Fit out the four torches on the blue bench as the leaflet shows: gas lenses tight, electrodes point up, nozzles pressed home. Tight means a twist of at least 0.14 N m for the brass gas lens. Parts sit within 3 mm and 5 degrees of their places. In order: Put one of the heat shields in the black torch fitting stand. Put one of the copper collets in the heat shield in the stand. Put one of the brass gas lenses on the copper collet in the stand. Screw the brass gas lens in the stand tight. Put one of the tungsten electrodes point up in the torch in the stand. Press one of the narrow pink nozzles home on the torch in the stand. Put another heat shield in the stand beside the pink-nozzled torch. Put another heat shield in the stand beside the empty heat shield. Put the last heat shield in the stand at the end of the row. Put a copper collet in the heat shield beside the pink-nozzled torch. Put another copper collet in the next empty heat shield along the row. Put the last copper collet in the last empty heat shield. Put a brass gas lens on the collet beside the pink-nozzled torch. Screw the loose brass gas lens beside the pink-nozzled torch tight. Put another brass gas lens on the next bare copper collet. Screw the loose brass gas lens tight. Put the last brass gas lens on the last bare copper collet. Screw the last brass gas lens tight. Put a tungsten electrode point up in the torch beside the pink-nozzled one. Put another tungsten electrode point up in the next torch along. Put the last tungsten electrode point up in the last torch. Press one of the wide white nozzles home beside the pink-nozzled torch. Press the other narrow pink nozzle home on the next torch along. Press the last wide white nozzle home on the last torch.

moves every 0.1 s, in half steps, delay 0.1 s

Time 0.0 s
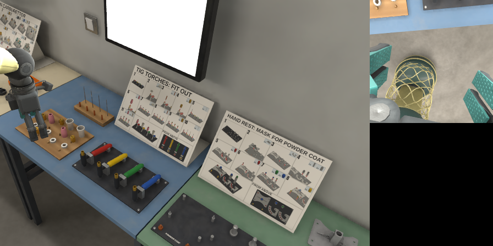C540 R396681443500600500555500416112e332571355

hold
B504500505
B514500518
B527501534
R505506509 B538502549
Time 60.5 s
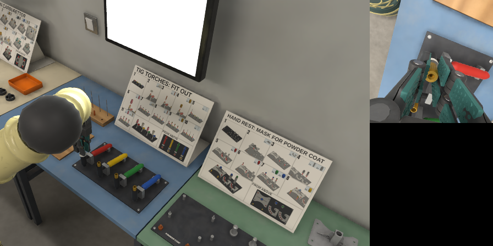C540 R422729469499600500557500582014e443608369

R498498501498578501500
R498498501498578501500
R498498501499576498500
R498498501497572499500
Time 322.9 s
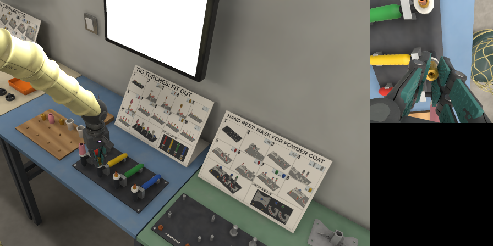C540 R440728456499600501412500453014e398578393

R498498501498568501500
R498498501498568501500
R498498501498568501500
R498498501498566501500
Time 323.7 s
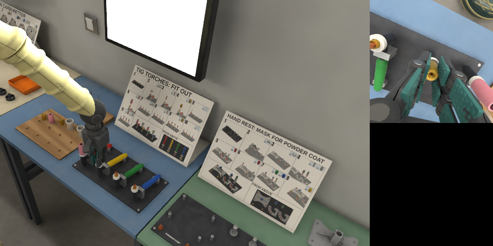C540 R440729456500600502415499553014e378576415

R498498501498546501500
hold
hold
R498498501500500500514e475508531
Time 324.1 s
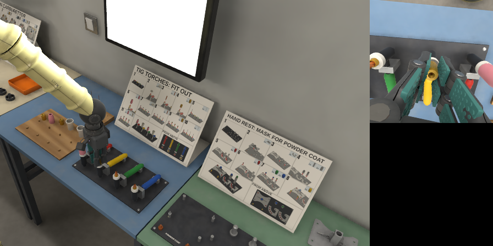C540 R440729456501600502432499573014e371578423

R498498501500500500509e453518561
Re447524570
Re447530570
Re465524548
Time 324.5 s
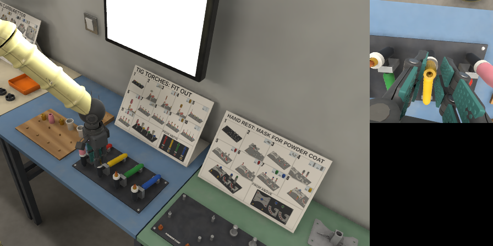C540 R440728457501600502432499574023e363581433

hold
hold
hold
hold
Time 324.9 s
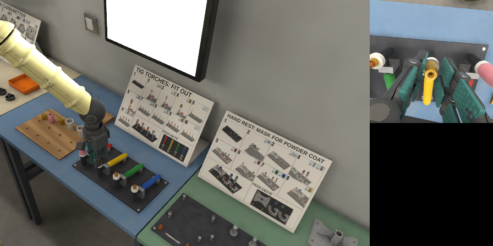C540 R440728456501600502432499573023e358584439

R500500500
hold
hold
hold
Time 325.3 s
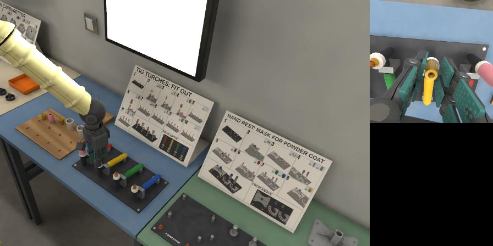C540 R440728456501600502432499573023e358584439

hold
R498500501500500500477
hold
hold
hold
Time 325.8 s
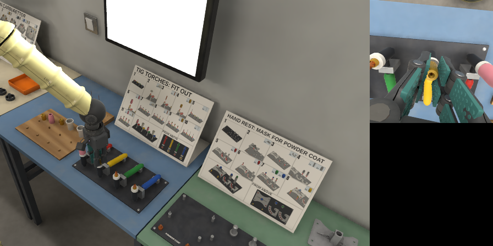C540 R440728456501600502432499573014e358584439

hold
hold
R500498500
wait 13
R500500500500500500514
R500500500500500500509
hold
hold
hold
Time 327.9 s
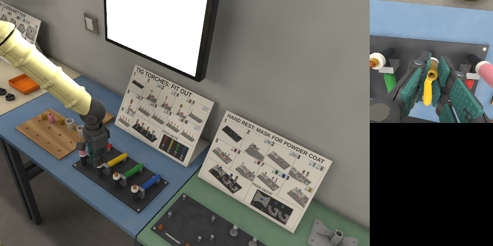C540 R440728456501600502432499573015e358584439

hold
hold
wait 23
Re510494488
Re527484464
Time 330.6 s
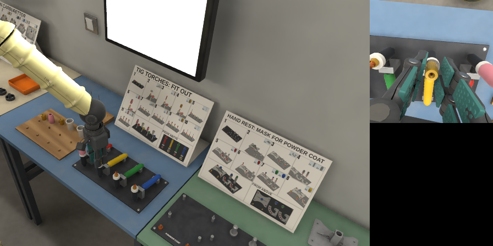C540 R440729456501600501432499573023e359584439

Re540478448
Re543478445
Re541480446
Re540484448
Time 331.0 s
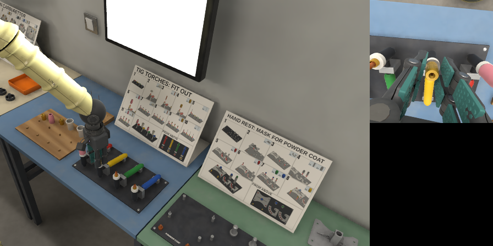C540 R441729456501600502432499573023e366580430

Re541486450
Re541488450
Re540492453
hold
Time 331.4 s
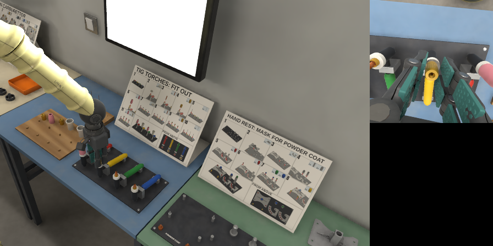C540 R440729456501600502432499573023e375577419

hold
hold
hold
hold
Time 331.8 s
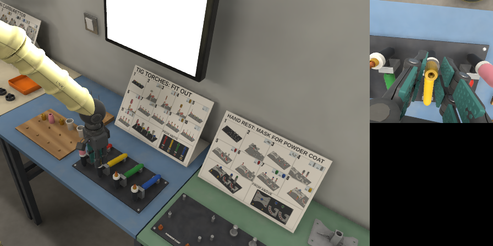C540 R440729456501600501432499573023e377576415

R500500500500498500500
R498500501500480500500
R498500501500454500500
R501498497499442498500
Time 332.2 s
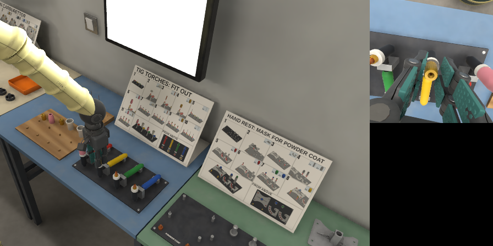C540 R440729456501600501424499565023e378576414

R501498497499440498500
R498500501500440500500
R499500503500440500500
R500500500500440500500
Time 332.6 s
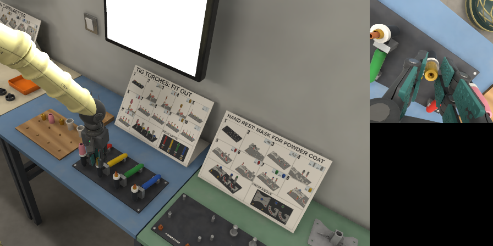C540 R440729456501600502403500524023e385576406

R498500501499440498500
R498500501499438498500
R498498501500440500500
R500500500500440500500
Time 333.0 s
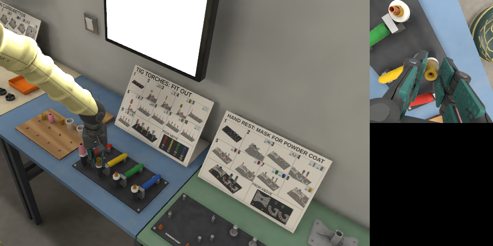C540 R440729456501600501402501478023e392576399

R500500500499440498500
R498500501499440498500
R500500500499440498500
R502500499500440500500
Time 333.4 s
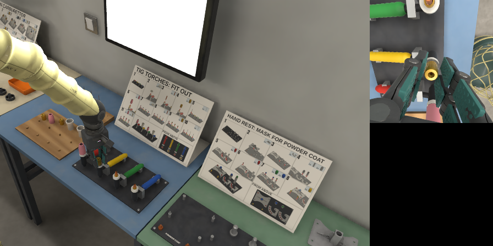C540 R440729456501600501423502437023e399578391

R500500500500440500500
R500500500497440499500
R498498501497440499500
R498498501500440500500
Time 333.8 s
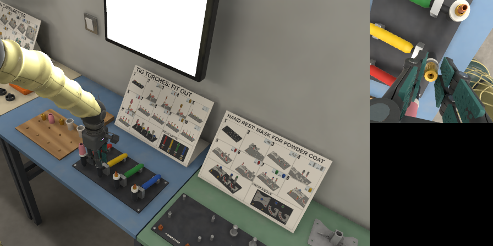C540 R440729456501600501460501409023e406580384

R497500499500440500500
R497500499500440500500
R498500501499440498500
R501500502499442498500
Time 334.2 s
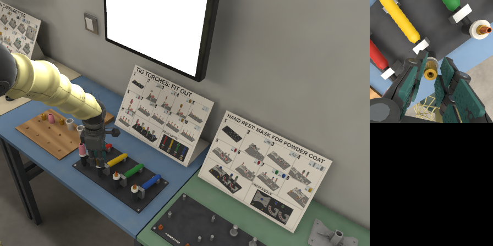C540 R440729456501600501505501400023e414585375

R500500500500442500500
R500500500500440500500
R500500500499440498500
R498498501499442498500
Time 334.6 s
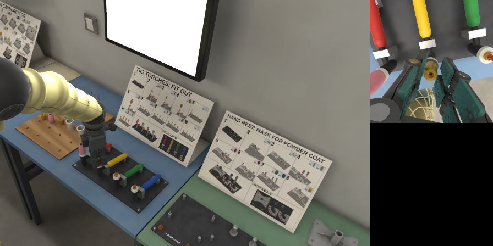C540 R441729456501600501549501413023e422590368

R498498501500462500500
R498500501500486500500
hold
R499500503500500500500
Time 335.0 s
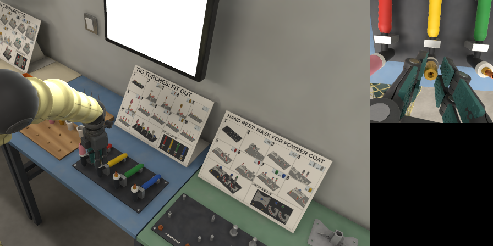C540 R440729456501600501568500426023e427593364

hold
hold
hold
R498498501
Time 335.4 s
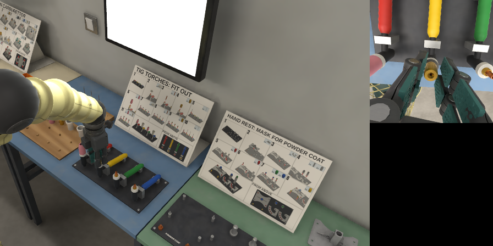C540 R441729456501600502568501426023e427594364

hold
hold
R500500500500500500477
R498500501
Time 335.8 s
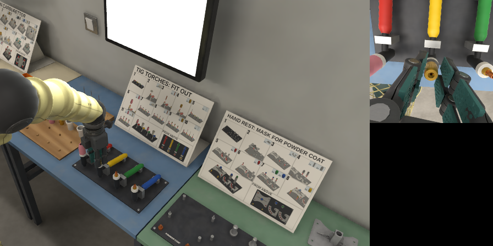C540 R440729456501600502568501426023e427594364

hold
hold
hold
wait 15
R500498500500504500500
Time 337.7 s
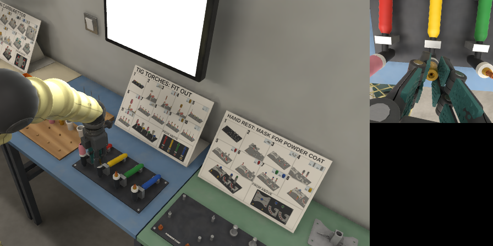C540 R440729456501600502568501426014e427594364

R500498500500516500500
R498498501500526500500
R498498501500530500500
R498498501500532500500
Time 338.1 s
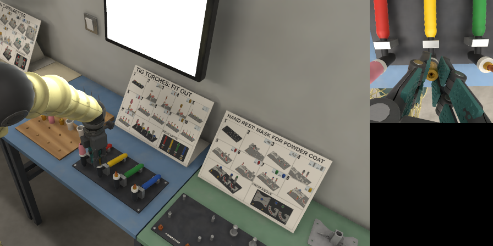C540 R440729456501600501557501418014e424592366

R500498500500532500500
R500498500501530502500
R500498500501530502500
R500498500501530502500
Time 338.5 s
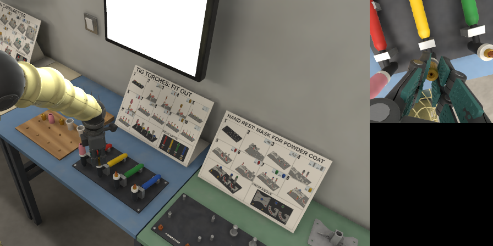C540 R440729456501600501536501407014e419588371

R498498501500530500500
R498498501500530500500
R498498501501530502500
R498498501501530502500
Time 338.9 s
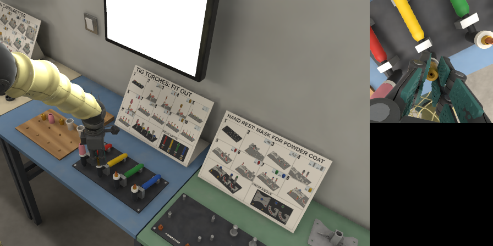C540 R440729456501600501514501401014e414584376

R498498501501530502500
R498498501501530502500
R498498501501530502500
R498498501500530500500
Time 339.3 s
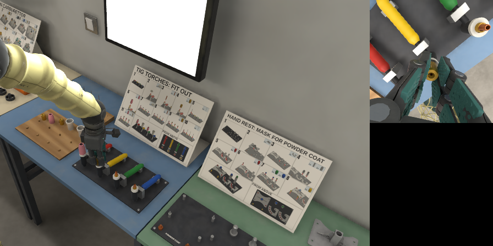C540 R440729456501600501491501400014e409582381

R498498501500530500500
R498498501501526502500
hold
R498498501500504500500
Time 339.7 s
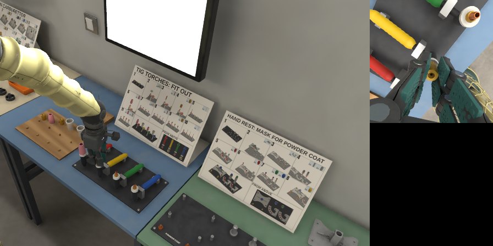C540 R440729456501600501471501404014e405580386

hold
hold
R498498501500510500500
R498498501503538501500
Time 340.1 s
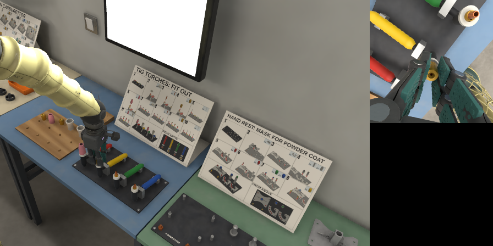C540 R440729456501600501469501405014e404580386

R498498501503562501500
R498498501501570502500
R498498501500570500500
R498498501500572500500
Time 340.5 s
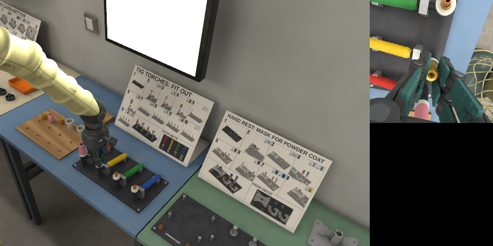C540 R440729456500600501430501428014e397577394

R498498501500572500500
R500498500500568500500
R500498500501568502500
R500498500501568502500
